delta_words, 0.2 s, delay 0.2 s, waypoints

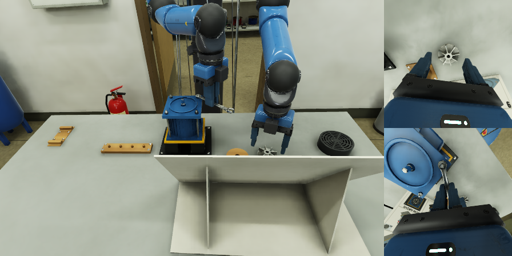R 37 365 580, 1 100 0, 69 0 72, 10. L 201 479 497, 0 100 0, 90 0 -44, 76. Camera 525, -4 63 78, 100 6 0

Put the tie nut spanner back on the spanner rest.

R left 2 near 2 cw 4 close 3 L right 0 tipaway 0
